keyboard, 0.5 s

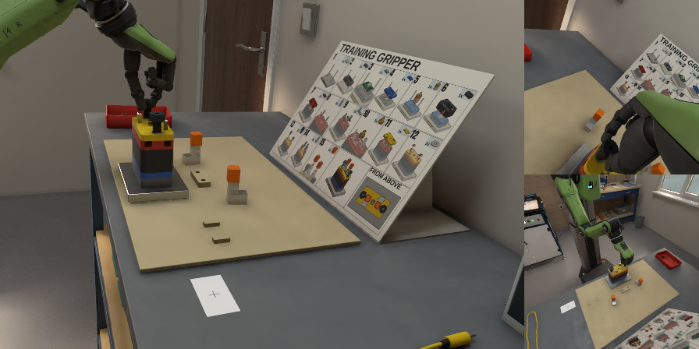R -185 191 814, 0 100 0, 80 0 60, 5, tips 6 31 125, 24 58 126, 7 44 69, -10 42 61. Base. Camera 340, 3 36 93, 100 -9 0

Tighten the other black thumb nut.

> x5 thumb 3 2 -3 index -1 1 0
